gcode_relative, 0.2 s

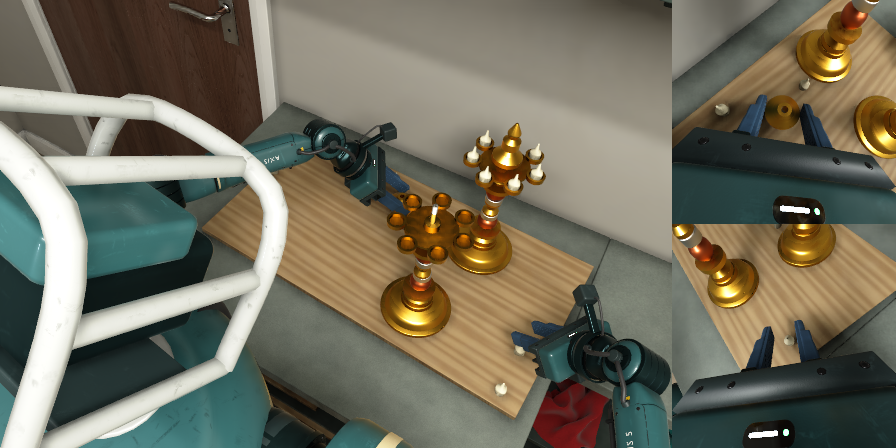R 503 -281 78, 35 62 -71, 87 -49 0, 30. L 658 29 66, 35 -62 -70, -87 -50 0, 47. Base. Camera -52 -268 927, 53 33 -78, 53 -85 0

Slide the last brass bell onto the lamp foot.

T2 G91 G1 X-13.7 Y-3.9 Z43.1 A0.1 B0.2 C-2.2 S34.5
